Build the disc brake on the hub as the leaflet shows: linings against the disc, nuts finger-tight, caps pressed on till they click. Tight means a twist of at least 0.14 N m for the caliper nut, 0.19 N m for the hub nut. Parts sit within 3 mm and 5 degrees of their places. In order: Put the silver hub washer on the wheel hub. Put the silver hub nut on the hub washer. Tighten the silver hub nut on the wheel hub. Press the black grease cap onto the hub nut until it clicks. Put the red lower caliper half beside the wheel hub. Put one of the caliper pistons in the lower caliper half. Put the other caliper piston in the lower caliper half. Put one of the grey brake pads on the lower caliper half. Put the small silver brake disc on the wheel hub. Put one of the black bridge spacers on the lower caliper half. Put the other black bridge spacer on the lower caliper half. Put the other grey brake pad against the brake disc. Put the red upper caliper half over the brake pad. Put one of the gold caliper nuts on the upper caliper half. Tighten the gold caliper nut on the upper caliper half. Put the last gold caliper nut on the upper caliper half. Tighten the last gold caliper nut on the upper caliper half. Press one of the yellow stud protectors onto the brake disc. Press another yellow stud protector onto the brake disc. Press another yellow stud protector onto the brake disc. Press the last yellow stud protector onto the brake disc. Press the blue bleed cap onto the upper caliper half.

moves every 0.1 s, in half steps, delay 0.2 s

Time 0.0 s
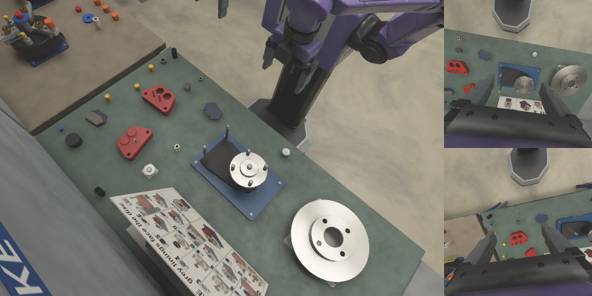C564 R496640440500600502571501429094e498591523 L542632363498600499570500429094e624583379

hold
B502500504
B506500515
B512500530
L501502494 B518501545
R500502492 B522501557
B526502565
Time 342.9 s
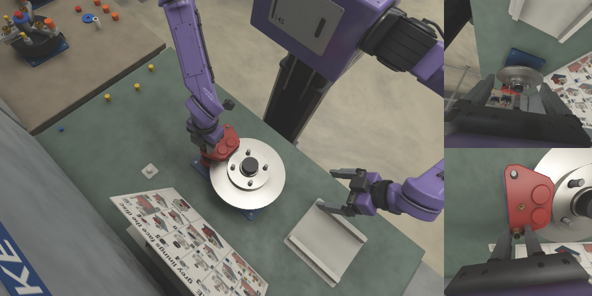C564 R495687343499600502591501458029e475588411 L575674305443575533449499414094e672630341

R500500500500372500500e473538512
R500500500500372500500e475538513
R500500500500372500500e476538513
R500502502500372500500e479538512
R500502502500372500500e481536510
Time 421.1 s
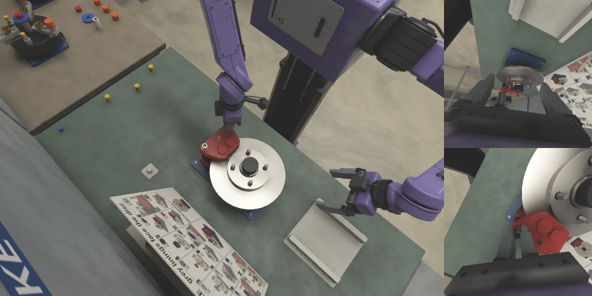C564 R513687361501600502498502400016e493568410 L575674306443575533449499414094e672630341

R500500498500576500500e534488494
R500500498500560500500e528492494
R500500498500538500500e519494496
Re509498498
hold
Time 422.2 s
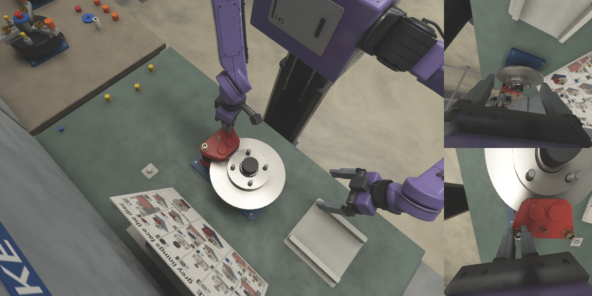C564 R513687360502600500448502415030e500565409 L575674306443575533449499414094e672630341

R500498502500424500500e461512508
R498500502500398500500e446520510
R498500502500380500500e438528512
R500500500500374500500e438532512
R500500498500372500500e440536513
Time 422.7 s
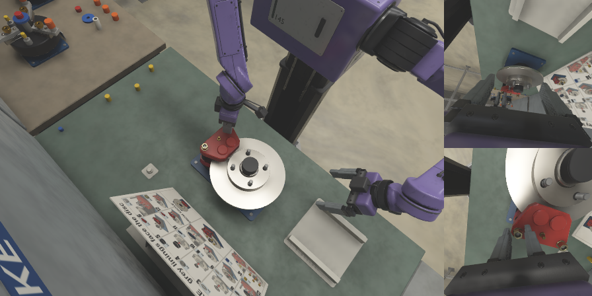C564 R513686360502600501492502400029e492568411 L576674305443575533449499414094e672630341

R500502498500372500500e442538513
R500502500498372500500e443542514
R500500500498372500500e445542514
R500500500500372500500e450544513
R500500500500370502500e454544512
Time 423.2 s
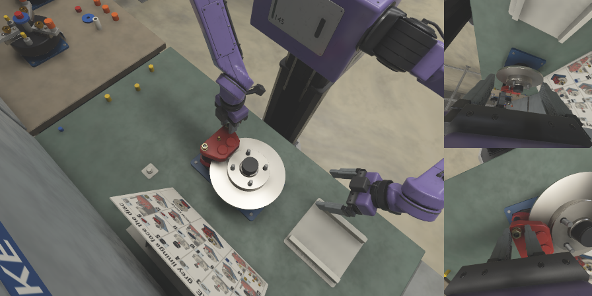C564 R513686361500600502575501434029e480576414 L576674305443575533449499414094e672630341

R500500500500370502500e458546513
R500500500500372500500e462544514
R500500500500372500500e464544514
R498500500500372500500e468544513
R500500502500372500500e471544512
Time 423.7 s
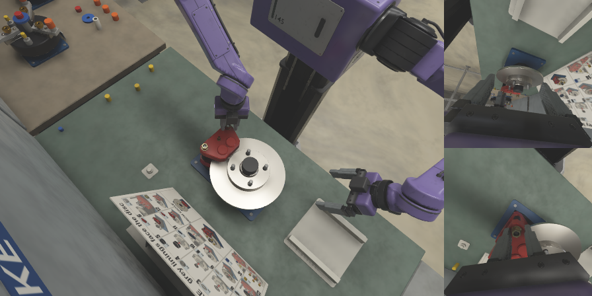C564 R512686362499600501598501521029e471585417 L576674305443575533449499414094e672630341

R500500502500372500500e475542513
R500500502500370500500e477542511
R500500500500370500500e479540512
R498500500500370500500e481540510
R498502500500372500500e483540511
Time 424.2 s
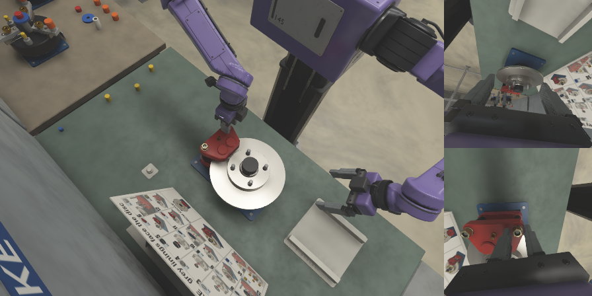C564 R511686361499600500541501591029e465594419 L575674305443575533449499414094e672630341

R500502500500372500500e483540511
R500500500498372500500e486538509
R500498500498372500500e488536509
R500500502500372500500e488536509
R500500500500370500500e490536508
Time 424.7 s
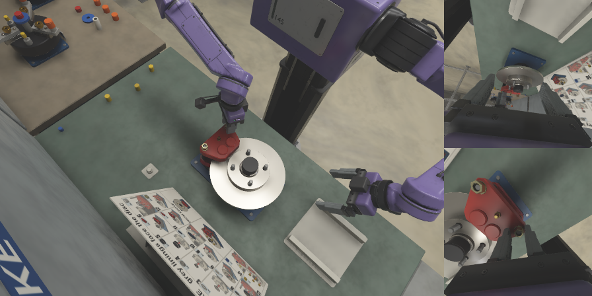C564 R511686360500600498451501587029e462603421 L575674305443575533449499414094e672630341

R500500500500374500500e492534506
R500500500498392500500e494528507
R500500500498416500500e494522507
R500500500500448500500e497514503
R500500502500474500500
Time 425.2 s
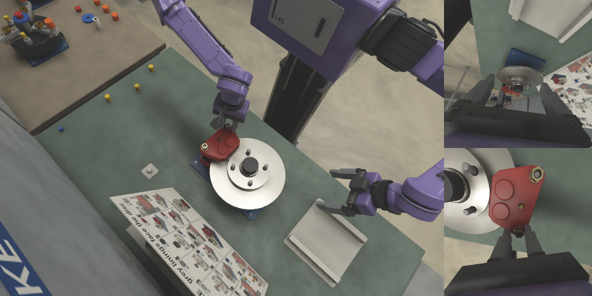C564 R511686359501600499402502519029e460609423 L575674305443575533449499414094e672630341

hold
R500500500500498500494
hold
R500500500500500500494
hold
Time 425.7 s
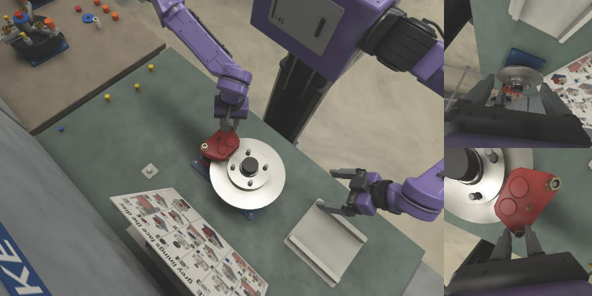C564 R512686359502600499400502502023e460610423 L575674305443575533449499414094e672630341

R504500501500500500494
hold
R504500501500504500500
R504500501500520500500
R504500501500544500500
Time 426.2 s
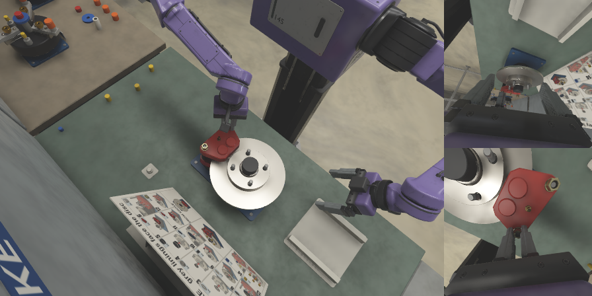C564 R511686359501600499400501502016e460610423 L575674305443575533449499414094e672630341

R504500501500576500500e503482495
R504500499500602500500e506476493
R504500499500618500500e508472492
R504500499500624500500e510466490
R506500499500626500500e510464490
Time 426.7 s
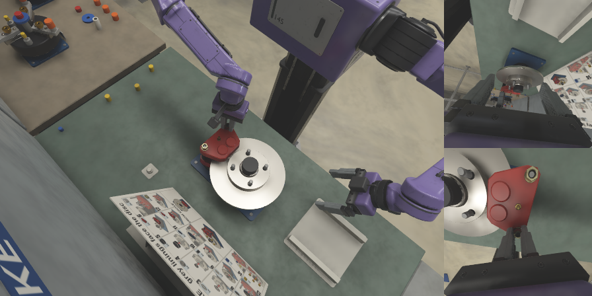C564 R510686360500600498415501553016e461606422 L575674306443575533449499414094e672630341

R506500499500628500500e512462491
R506500499500628500500e513462489
R506500499500626500500e512464491
R506500499500608500500
R507500497500586500500
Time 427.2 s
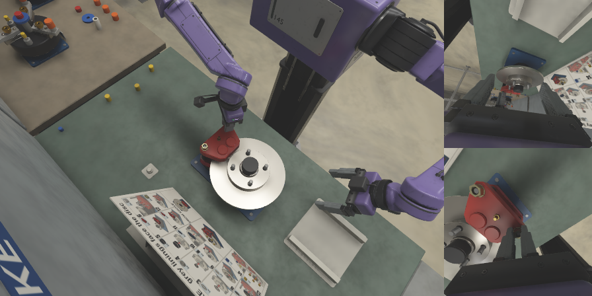C564 R510686361499600499489501599016e463598421 L575674306443575533449499414094e672630341

R507500497498554500500
hold
hold
hold
hold
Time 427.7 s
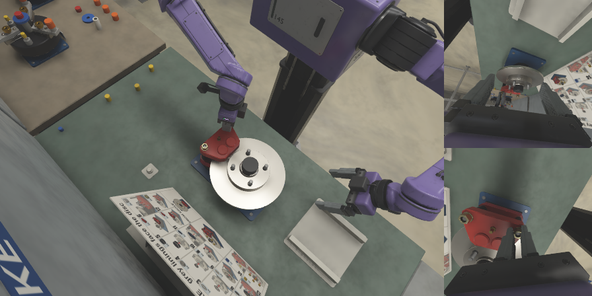C564 R510686361498600499527501596016e465594419 L575674306443575533449499414094e672630341

R507500497498540498500e505492497
R507500497498578498500e510480494
R507500497498608498500e516470491
R507500497498612498500e519466490
R505500497498582500500e516476493
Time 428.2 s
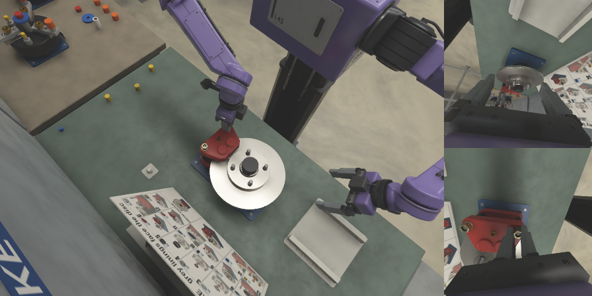C564 R510687362498600500558501582016e467592419 L575674306443575533449499414094e672630341

R505500497500546500500e509486496
hold
hold
hold
hold
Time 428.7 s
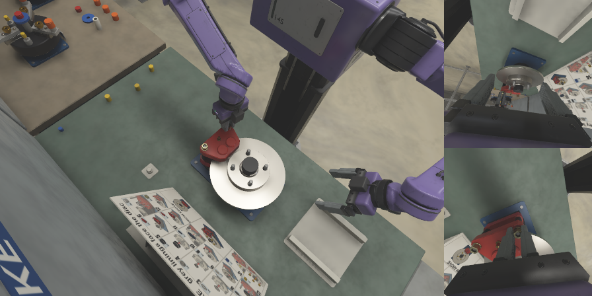C564 R511687362498600501583502556016e469588418 L575674306443575533449499414094e672630341

R505500497498540500500
R505500495498578500500e518474492
R505500495498608500500e525466489
R503500495498612500500
R503500495498582500500
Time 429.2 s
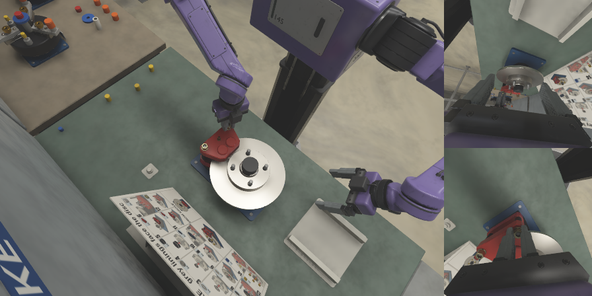C564 R511687362498600501597502525016e471585417 L575674306443575533449499414094e672630341

R503500495498546500500
hold
hold
hold
hold
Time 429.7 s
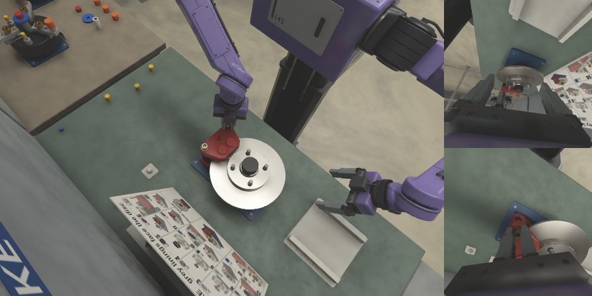C564 R512687362498600502599502490016e474582416 L575674306443575533449499414094e672630341

R503500495498540500500
R503500495498578500500e525474491
R503500495498608500500e536466488
R503500495498614500500e540466489
R503500495498584500500e531474491
R503500497498548500500e520484494
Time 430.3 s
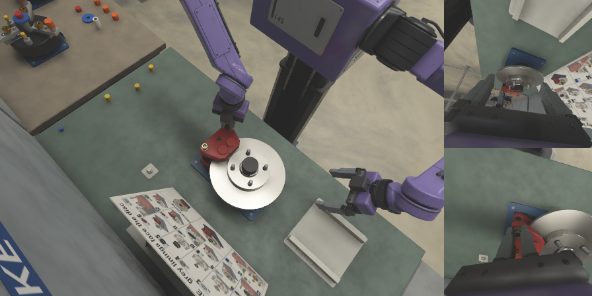C564 R512687362499600502587502451017e479577414 L575674306443575533449499414094e672630341

R505500497498520498504
hold
hold
hold
hold
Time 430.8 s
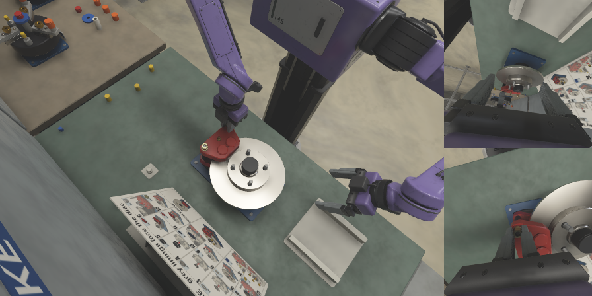C564 R512687361500600502570501429018e481575414 L575674306443575533449499414094e672630341

R505500497500502500514
R505500497500502500512
R502500500500502500500
hold
R498496502
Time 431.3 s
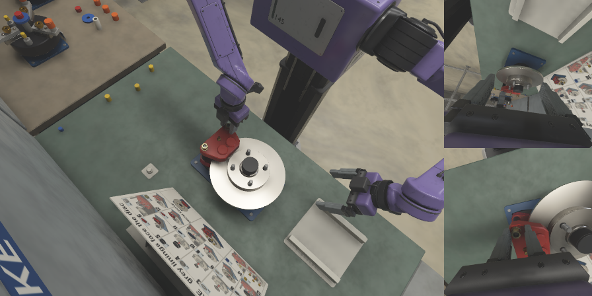C564 R513687361500600502570502428030e481575413 L576674305443575533449499414094e672630341

R498488502
R498476500
R500464500500500500505
R500464500
R500476500
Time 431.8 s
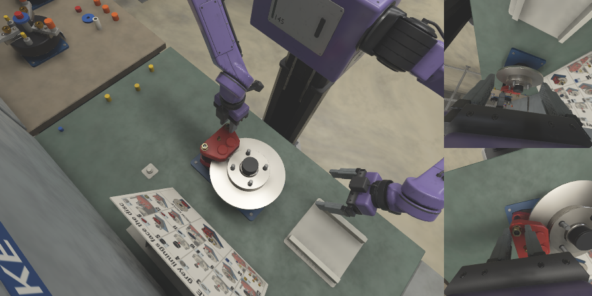C564 R513683361500600502569501428032e481573415 L576674305443575533449499414094e672630341

R500490500500500500497
hold
hold
hold
hold
hold
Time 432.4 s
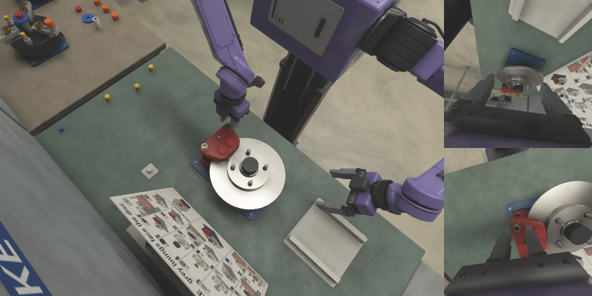C564 R513680361500600501569501428032e481571416 L576674305443575533449499414094e672630341

R492496506
R485492513500500500503
R468484523e476490533
R451478534500500500503e466488550
R432482546e457490562
R418490555e453492569
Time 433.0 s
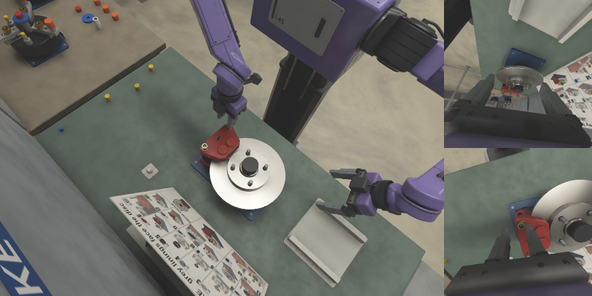C564 R509678364500600501569501428037e478570421 L576674305443575533449499414094e672630341

R410504561e450500573
R409514565e450506573
R407520565e455512572
R408524563502498500505e457516570
R408526563e459520571
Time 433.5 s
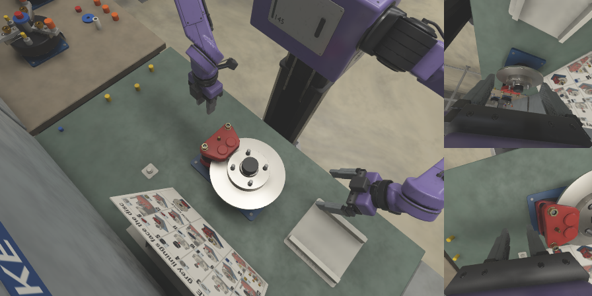C564 R490679377500600501569501428037e468570436 L575674305443575533449499414094e672630341

R405530564e463524570
R405532566e467526572
R403532566e468528575
R403532566e473530574
R401530565500500502503e475532572
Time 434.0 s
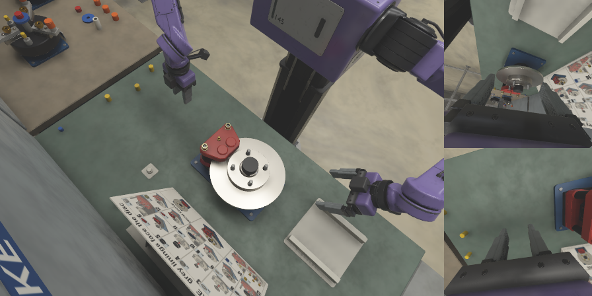C564 R471685390500600502570501429042e460575452 L575674305443575533449499414094e672630341

R403530564e480534569
R404528562e485534566
R406528562502500500497e488536561
R406528562e489536557
R408528561
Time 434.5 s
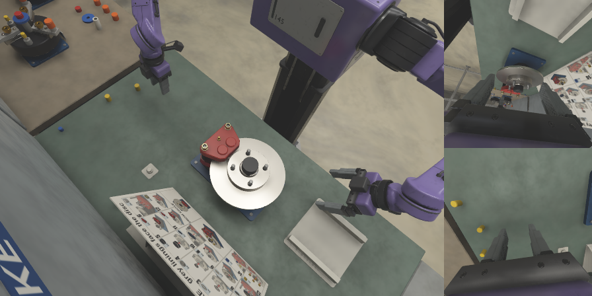C564 R450691403500600501570501429042e456583467 L575674305443575533449499414094e672630341

R412530560500498500500
R422536554
R434544546
R448550537
R457554533e491536504
